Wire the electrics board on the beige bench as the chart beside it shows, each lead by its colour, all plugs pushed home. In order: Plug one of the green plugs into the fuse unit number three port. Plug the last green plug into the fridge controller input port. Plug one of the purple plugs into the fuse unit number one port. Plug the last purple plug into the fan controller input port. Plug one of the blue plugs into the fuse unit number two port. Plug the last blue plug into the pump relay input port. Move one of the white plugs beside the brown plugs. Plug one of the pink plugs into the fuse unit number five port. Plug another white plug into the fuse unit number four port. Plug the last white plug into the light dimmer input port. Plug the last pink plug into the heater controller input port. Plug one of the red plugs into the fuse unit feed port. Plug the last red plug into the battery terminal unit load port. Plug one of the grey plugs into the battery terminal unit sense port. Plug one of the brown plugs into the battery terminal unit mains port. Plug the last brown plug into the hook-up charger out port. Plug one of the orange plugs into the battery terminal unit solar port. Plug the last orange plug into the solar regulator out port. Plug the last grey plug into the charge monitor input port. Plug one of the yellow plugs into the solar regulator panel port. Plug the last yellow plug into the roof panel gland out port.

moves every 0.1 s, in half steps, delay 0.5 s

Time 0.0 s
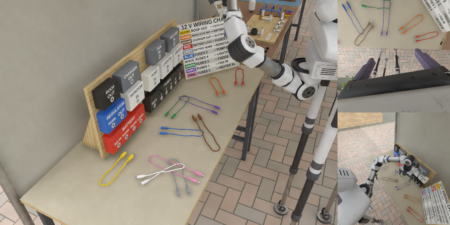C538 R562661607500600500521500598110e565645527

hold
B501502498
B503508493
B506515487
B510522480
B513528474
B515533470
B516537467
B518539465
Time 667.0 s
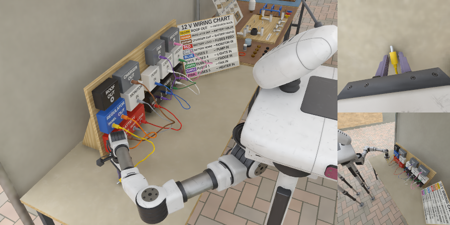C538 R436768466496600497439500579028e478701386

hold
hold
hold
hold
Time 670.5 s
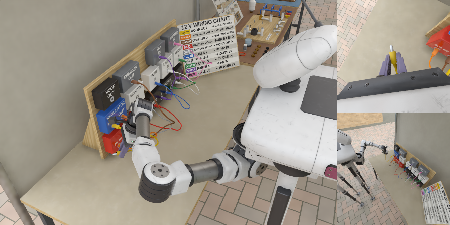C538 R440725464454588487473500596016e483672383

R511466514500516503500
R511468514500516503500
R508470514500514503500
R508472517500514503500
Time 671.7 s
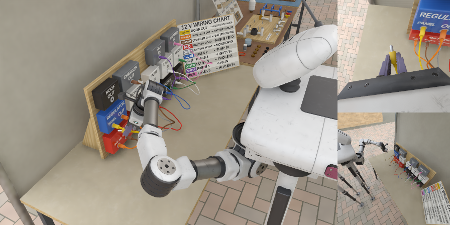C538 R446705475448585504508500600016e486665383

R508480531499516496500
R508480531499516496500
R507482532500514497500
R502484533500514497500
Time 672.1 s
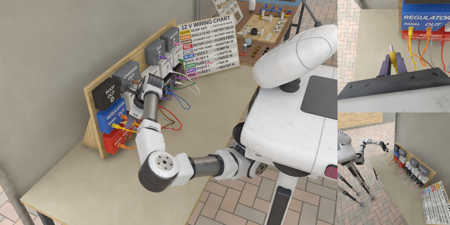C538 R449701481451586510519500598016e484664386

R495486534498512497500
R488492531498510497500
R484496532499508498500e486508531
R483496530500508497500
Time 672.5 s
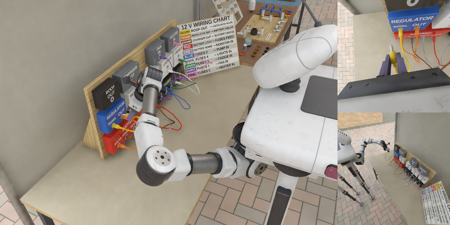C538 R450696488454588515531500595016e483663391

R484496529500506497500
R486496525500506500500
R489498518500504500500
R494498509
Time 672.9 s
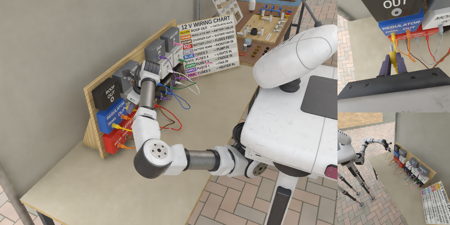C538 R450694495458589518540501592016e480662397

hold
hold
hold
R498500501
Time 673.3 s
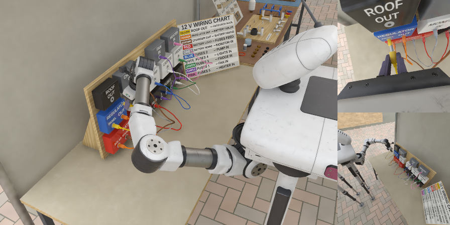C538 R446693501460589520544500590016e478664403

R492500503
R489500506
R489500506
R491500504
R491500504
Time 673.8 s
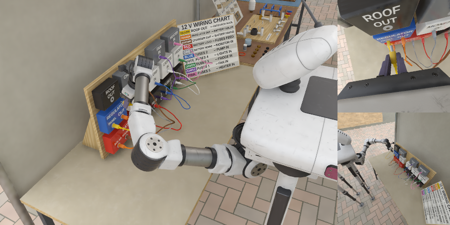C538 R446693503460590520545500589016e478664404

R489502506
R489502506500502500500
R491500504
R491498504
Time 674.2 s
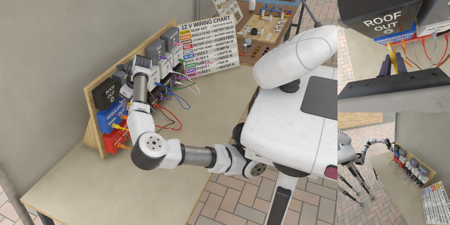C538 R443693504460590520545500589016e477664405

R489500506
R490500507
R490500507
hold
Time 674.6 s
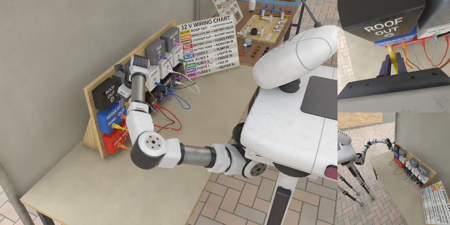C538 R441693505460590520545500589016e477664406

R498500501
hold
hold
R498500501
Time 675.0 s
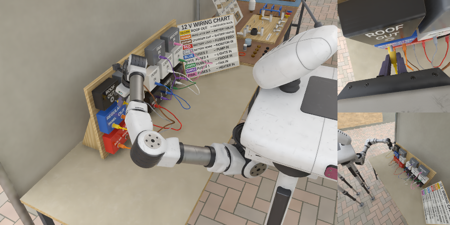C538 R439693506460590520545500589016e476664408

hold
R496498501
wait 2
R497500502
R496500501
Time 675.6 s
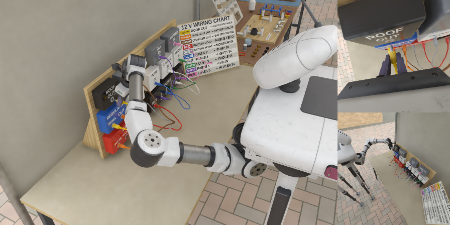C538 R438693507460590520546500589016e476664409

R496500501
R496500501
R497500502
R497500502
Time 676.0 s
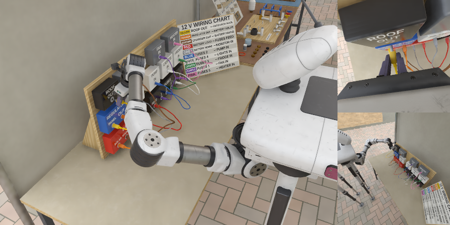C538 R438693507460590520546500589016e476664409

hold
R497500500
hold
R498500501
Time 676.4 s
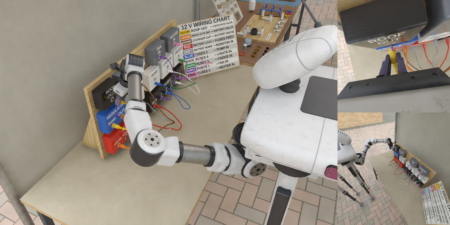C538 R437693507460590520546500589016e476664410

hold
R498500501
R498500501
hold
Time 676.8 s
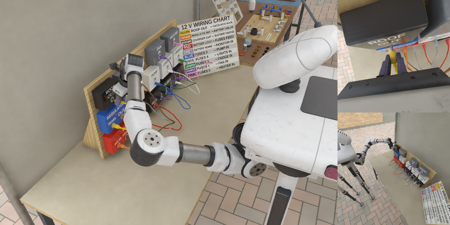C538 R436693507460590520546500589016e476665410

R498498501
R498498501
R498500501
R498500501
R498500501
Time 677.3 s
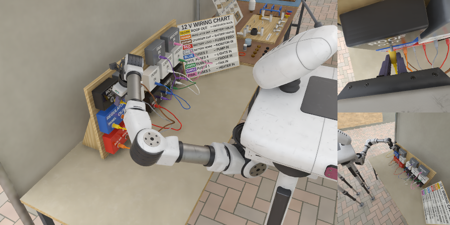C538 R436693508460590520546500589016e476665410

R498500501
R497500502
hold
R497500500
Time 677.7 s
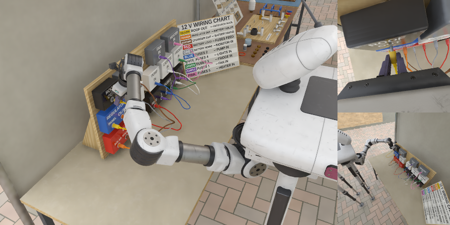C538 R436693508460590520545500589016e476665410

R497500500
R498500501
R497500502
hold
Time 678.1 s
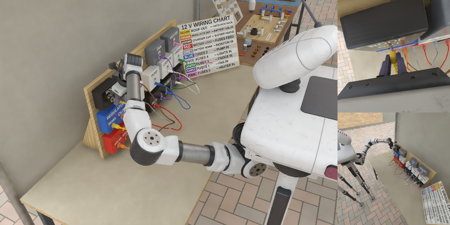C538 R435693508460590520546500589016e476665411

R500500500
hold
hold
hold
hold
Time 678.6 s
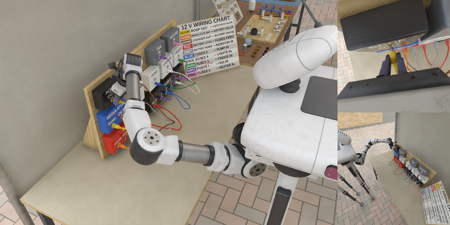C538 R435693508461590520546500589016e475665411

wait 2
R497500502
R492500503
R489500506
R489500506
hold
R494500502
R492500503
R491500504
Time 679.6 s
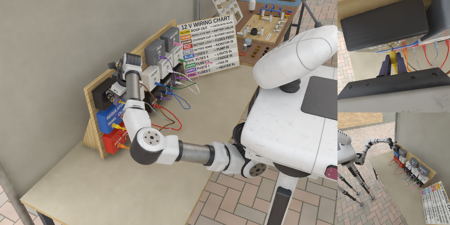C538 R434693508461590520546500589016e475665412

R491500504
R489500506
hold
hold
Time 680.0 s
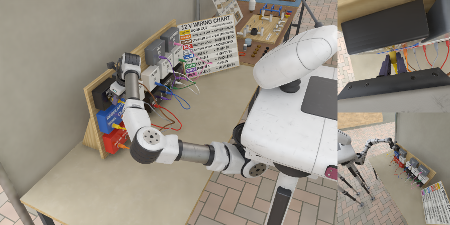C538 R434693509461590520546500589016e475665412

R491500504
R491500504
R491500504
R491500504
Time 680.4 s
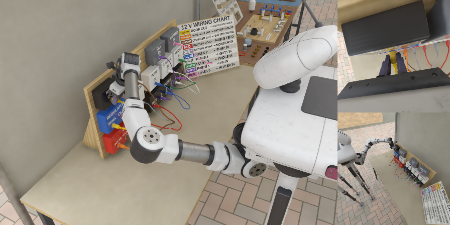C538 R433693509461590520545500589016e475665413

R491500504
R489500506
hold
hold
